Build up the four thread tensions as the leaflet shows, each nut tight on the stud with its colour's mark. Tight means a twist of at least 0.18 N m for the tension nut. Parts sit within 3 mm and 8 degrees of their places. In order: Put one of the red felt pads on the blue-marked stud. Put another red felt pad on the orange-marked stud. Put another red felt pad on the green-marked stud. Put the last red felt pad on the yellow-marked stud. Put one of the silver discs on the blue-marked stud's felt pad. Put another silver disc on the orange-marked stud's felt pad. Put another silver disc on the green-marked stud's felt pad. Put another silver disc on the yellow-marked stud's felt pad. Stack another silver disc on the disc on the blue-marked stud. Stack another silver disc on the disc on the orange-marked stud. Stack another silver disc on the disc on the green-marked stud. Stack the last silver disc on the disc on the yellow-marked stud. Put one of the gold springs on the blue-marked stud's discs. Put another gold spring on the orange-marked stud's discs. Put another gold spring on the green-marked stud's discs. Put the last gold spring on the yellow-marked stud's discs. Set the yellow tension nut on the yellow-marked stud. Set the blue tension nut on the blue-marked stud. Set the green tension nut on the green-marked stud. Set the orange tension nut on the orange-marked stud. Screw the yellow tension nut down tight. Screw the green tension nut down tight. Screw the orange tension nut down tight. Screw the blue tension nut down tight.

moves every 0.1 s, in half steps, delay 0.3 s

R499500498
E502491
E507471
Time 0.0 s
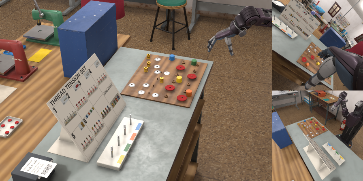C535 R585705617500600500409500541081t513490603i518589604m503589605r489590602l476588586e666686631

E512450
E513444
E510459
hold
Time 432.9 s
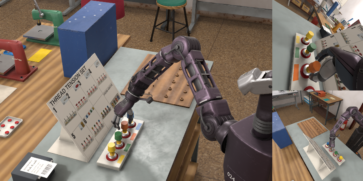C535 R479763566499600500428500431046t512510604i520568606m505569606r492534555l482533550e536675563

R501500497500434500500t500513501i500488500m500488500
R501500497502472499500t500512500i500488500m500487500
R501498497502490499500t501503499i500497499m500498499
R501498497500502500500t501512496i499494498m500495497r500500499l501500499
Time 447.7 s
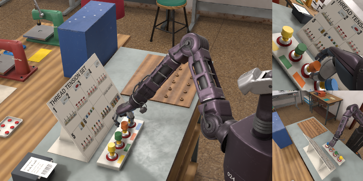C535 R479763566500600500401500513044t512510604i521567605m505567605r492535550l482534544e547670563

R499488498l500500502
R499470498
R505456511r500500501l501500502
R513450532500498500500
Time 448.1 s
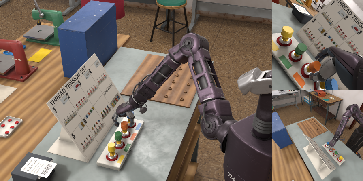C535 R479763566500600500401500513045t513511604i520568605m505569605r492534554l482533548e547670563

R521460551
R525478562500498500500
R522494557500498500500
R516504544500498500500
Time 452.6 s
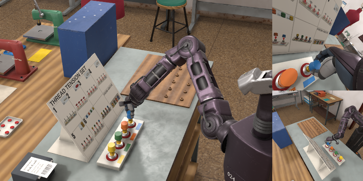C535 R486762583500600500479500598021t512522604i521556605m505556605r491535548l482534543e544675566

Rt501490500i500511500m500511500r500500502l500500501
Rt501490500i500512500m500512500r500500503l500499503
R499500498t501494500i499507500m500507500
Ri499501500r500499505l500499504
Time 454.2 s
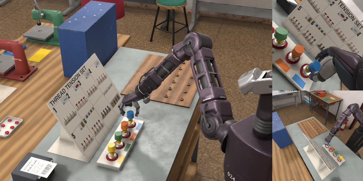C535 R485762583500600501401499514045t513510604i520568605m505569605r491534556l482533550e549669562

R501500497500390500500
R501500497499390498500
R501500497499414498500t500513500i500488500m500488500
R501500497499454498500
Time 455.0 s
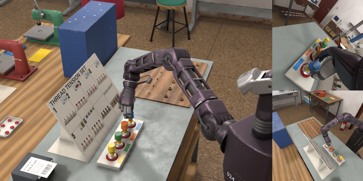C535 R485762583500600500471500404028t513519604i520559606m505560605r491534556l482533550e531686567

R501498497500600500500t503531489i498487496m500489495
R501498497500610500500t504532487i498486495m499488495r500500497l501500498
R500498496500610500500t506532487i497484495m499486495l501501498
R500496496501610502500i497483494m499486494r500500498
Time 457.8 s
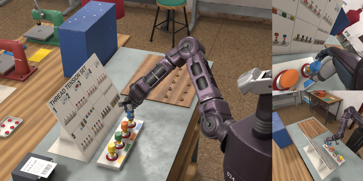C535 R485763583501600500460500592046t512510604i520568606m506568605r492534555l482533549e547676567

R497496499501390502500
R498496497501392502500e436494482
R500500496500390500500
R503500498499392498500
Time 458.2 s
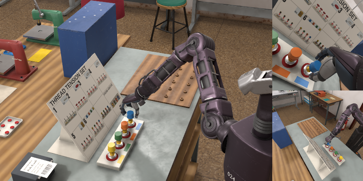C535 R485763583500600500407500536046t512510604i520568606m506568605r492533556l482533550e552670564

R503500498499392498500
R501500497499392498500
R499500498499392498500
R501500497499416498500t500512500i500488500m500488500
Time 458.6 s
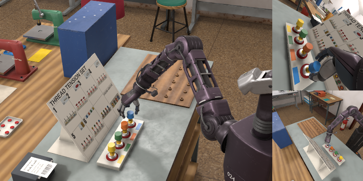C535 R485762583500600501414500449046t512510604i520568606m506568605r492533556l482533550e538675564

R501500497500456500500
R500498496500484500500t500512500i500488500m500489500
R501498497500494500500t500504500
R500498496500520500500t501505499i499496499m499497499r500500499
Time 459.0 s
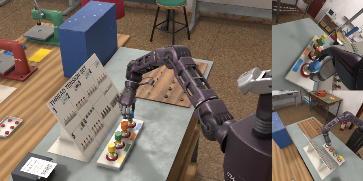C535 R485762583500600500461500408040t512512605i520566606m506565605r492533556l482533550e532684566

R500500496500566500500t502518494i498490496m499492496r500500498l500500499
R501498497500598500500t503528489i498486495m499488494r500500497l501500498
R501498497501610502500m500490496
R501498497501612502500t506530488i498486495m500489495r500500497l501500498
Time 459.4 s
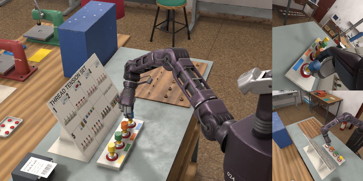C535 R485762582500600500463500407024t512519605i520556606m506556606r492533556l482533550e531684566

R500496496500614500500l500500498
R498496497500612500500t506527489r500500498l500500498
R498498497500612500500t506525491i498488496m499491496r500500498l500500498
R500498496500612500500t506523492i499489497m499492497r500500498e567524531
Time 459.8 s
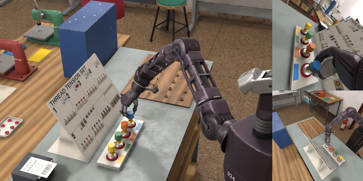C535 R485763583500600500406500467021t510521604i520555605m505554605r492533552l483533547e543670562

R500498496500612500500t505522493i499490497m500493497r500500498l500501498e547542536
R498498494500610500500r500501498
R497498495500610500500t505521493m500493497
R496498493503612501500t505520494i498490497l500501499
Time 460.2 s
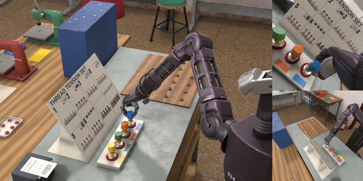C535 R486763583500600500408500538021t511521604i520555605m504554604r492533550l482533545e553671565

R497498495503612501500r499501499
R497498495500588500500t503510498i499495499m500496499e434514490
R497498495500546500500t501500500i501500500m501500500r500500501l500499501
R497498495500516500500t500498500i500502500m500502500r501499501e480496491
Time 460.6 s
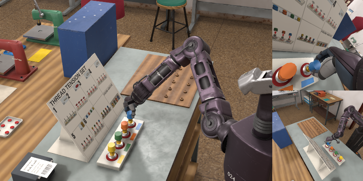C535 R486763583500600500464500593021t511521604i520556605m505555604r492534548l482534543e548677568

Rt500496500i500504500m500504500
Rt501490500i500510500m500510500r500500502l500500501
Rt502490500i500511500m500513500r500499502l501499502
Rt502494500i500507500m500508500r499501504l500499504
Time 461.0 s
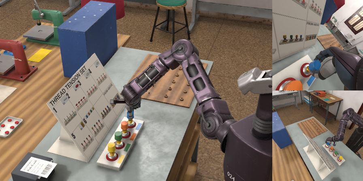C535 R486763583500600500505500600025t510520604i521557606m505557605r492534548l482534544e539678566

Rr499500503
R499498498500476500500m500499500l500500502
R499498498500432500500r500500502l501500501
R502498499500400500500t500501500l501500501
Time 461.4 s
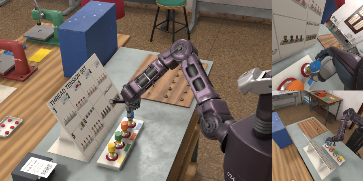C535 R486763582500600500505500600046t512510604i520568606m505569605r492533551l482533546e539678566

R503498498500390500500r500500502l500500501
R501498497500386500500l500500501
R501500497500388500500
R499498498501388502500l500500501
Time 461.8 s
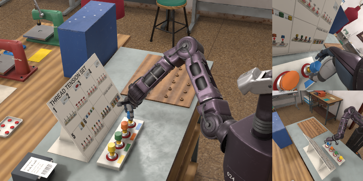C535 R485763583500600500464500593046t513510604i520568606m505568605r492534554l482532549e546675566

R497496499499388503500e452476474
R498498497498386501500
R502502496499386498500
R503500498500388500500
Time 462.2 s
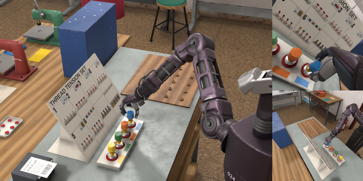C535 R485762583500600501404500527045t513511604i520568606m505568605r492534555l482532550e549669563

R503500498500390500500
R501500497499390498500
R501500497499390498500
R501500497500412500500t500512500i500488499m500488500
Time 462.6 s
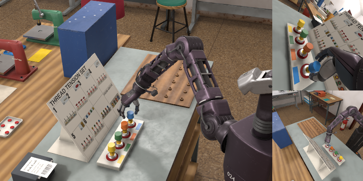C535 R485762583499600500415500447045t513511604i520568606m505568605r492534555l482532550e539676565

R501500497500452500500
R501498497502484499500t500511500i499488500m500489500
R501498497502494499500t500502500i499499500m500499500
R498500497500520500500t501512497i499496499m500496498r500500498l500501498
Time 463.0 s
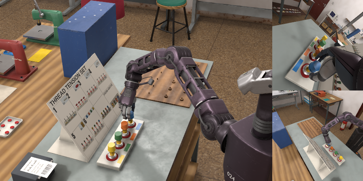C535 R485763583500600500466500406040t513513604i520565606m505565605r492534555l482532550e532685567

R498500497500566500500t503524491i499490496m500491495l501500498
R500498496500600500500t503526490i499488496m500490495r500500497l501500498
R500498496500614500500t503527490i498487496m500491496l501500498
R500496496501616502500t504527489m500490496r500500498
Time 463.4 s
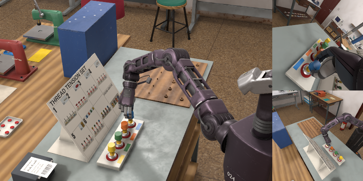C535 R485763583500600500468500405025t512520605i520557605m505557605r492534555l482533550e532685567

R498496497501614502500r500500498l500500498
R496498498499614503500t506528489r500500498l500500498
R495498496498614501500
R498498497500614500500t507528489m499491496r500500498l500501498
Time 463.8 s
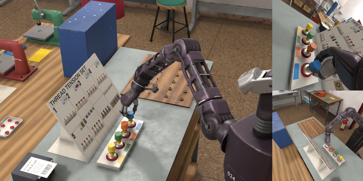C535 R485763583500600500411500455022t510522604i520556605m505555604r492534552l483533547e541673564

R500498496500612500500e540532529
R498498494500612500500
R497498495500612500500t507527489r500501499l500501499
R495498496500614500500
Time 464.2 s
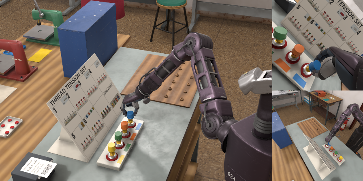C535 R486763583500600500407500536021t510521604i520556605m505555604r492533550l482533545e552671565

R495498496502614499500
R497498495502590499500t504515496i499493498m500495498e434516490
R498498497500550500500t501500500i500499500m500499500r500499500e457500485
R496498498t500498500i500502500m500502500
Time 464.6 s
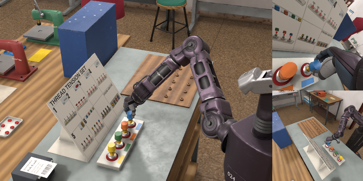C535 R486763583500600500463500593021t510522604i520556605m504555604r492534548l482535543e548676568

R496498498501504502500t500496500i500504500m500504500
Rt501489500i500511500m500511500r500500502l500499502
Rt502489500m501513500r500500503l501498503
Rt502493500i500506500m501507500r500499503l500499504
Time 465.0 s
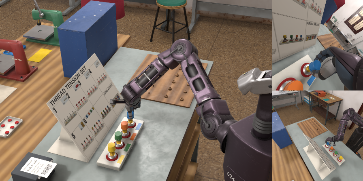C535 R486763583500600500505500600025t510520604i520558605m504557604r492534548l482535543e539678566

Rt502498500m501502500r500501504
R501498497500476500500t501501501m500499501r500501503l500500502
R501498497500432500500r500501503
R502498499500402500500l500500501
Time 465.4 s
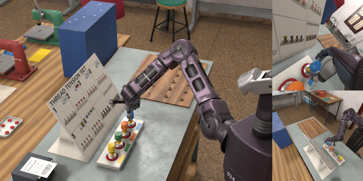C535 R485763583500600500505500600046t511510604i520568605m505569604r492533551l482533546e538678566

R503498498500390500500l500500501
R502498496500390500500r500500501l500500501
R501498497500390500500
R499498498500390500500l501500501
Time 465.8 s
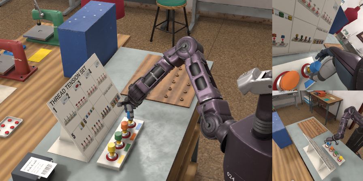C535 R485763583500600500464500593045t512511605i520568605m505568605r492534555l482533548e546675566

R497498499500390500500
R498498497500390500500e449498487
R500498496498388501500
R503500498497388499500
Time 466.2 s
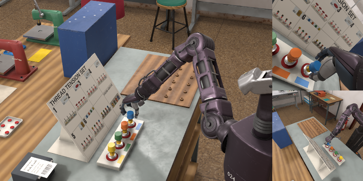C535 R485763583500600500408500538045t512511605i520568605m505568605r492534555l482533549e552670564

R502500499500390500500
R501500497500392500500
R501500497500390500500
R501500497501414497500t500511500i500488500m500488500
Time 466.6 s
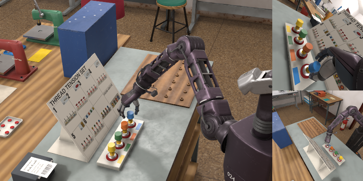C535 R485762582500600500409500459045t512511605i520568605m505568605r492534556l482533550e543673564

R501500497499456498500t500512500
R500498496500484500500t500511500i499489500m500489500
R501498497500494500500t501507498i499498499m500497498r500500499
R500500496500520500500t502518494i499494498m500494497r500500498l500500498
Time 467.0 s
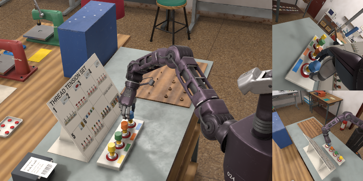C535 R485763583500600500461500408040t512513605i520565605m505565606r492534556l482533550e533684567

R498500497500566500500t503529488i498488496m500489494r500500497
R500496496500598500500t503530488i498487496m500488495l500500498
R500496496501610502500t503531488i498485496m499486495r500500498l500500498
R497496495501614502500r500500498
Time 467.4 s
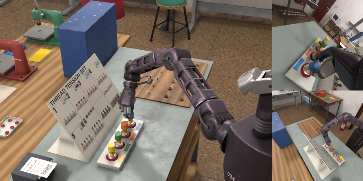C535 R485763583500600500463500407024t513520604i520557605m505557605r492534555l482533549e533685567

R498496497500614500500t505531487r500500498l501500498
R496498498500612500500t506530488i498488496m500488495r500500498
R496498498501612502500t506528490i498490497m501490496r500500498l500501498
R498498497500612500500t505526491i498491497m501491496r500500498l500500498
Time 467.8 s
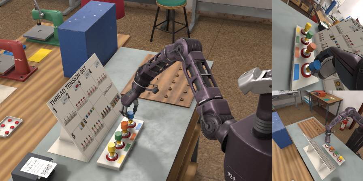C535 R485763583500600500409500458021t511521604i520555605m504555604r492534552l482533547e543673564

R500498496500612500500t505523492i498492497m501493497r499500498l500500498e530526524
R500498496500612500500t505521493i498493497m500493497r499501498l500501499
R498498497500612500500t505520494i499493498
R498498497500612500500t505523492i498491497m500491496
